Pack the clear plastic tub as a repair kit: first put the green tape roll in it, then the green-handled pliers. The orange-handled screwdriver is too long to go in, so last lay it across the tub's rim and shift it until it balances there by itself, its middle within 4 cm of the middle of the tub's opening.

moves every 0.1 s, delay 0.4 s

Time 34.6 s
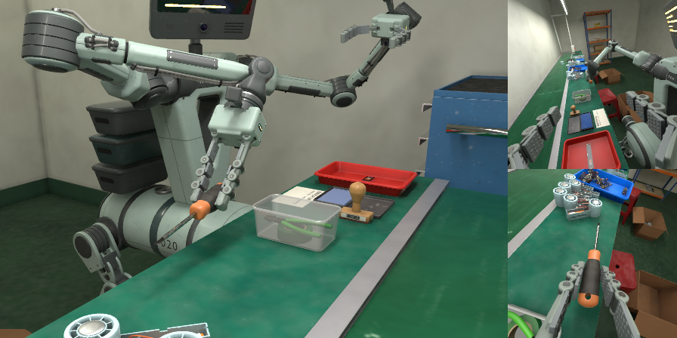C515 R487561425474571435407500537032e423504440 L570502539438527426422490562116e577543638

R511498509500482500500
R511499509501482500500
R511500510501482500500
R511500510500482500500e486516501
R510500509500483500500
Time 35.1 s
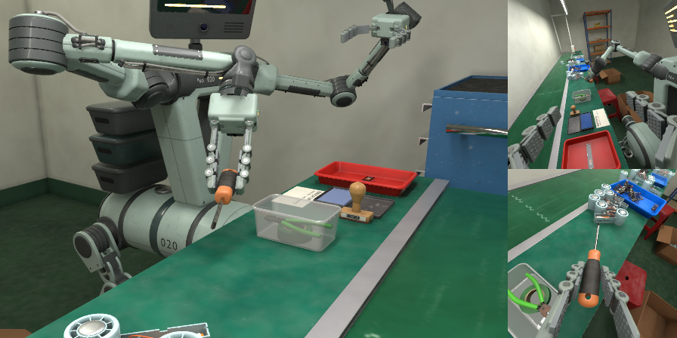C515 R492557430496571430400499504032e417505441 L570502539438527426422490562116e577543638

R510500509501483500500
R511499510501482500500e485518503
R511500510500482500500
R511501509500482500500
R511499510500482500500
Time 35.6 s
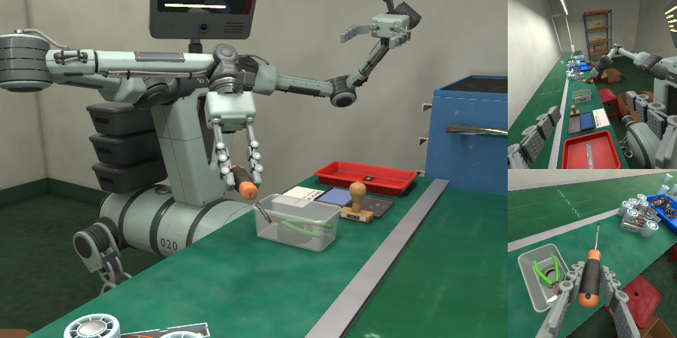C515 R499557435520572433404499470032e409512442 L570502539438527426422490562116e577543638

R510499510501482500500
R511500510501482499500
R511501510500483499500
R510501510500483500500
R508502508500485500500
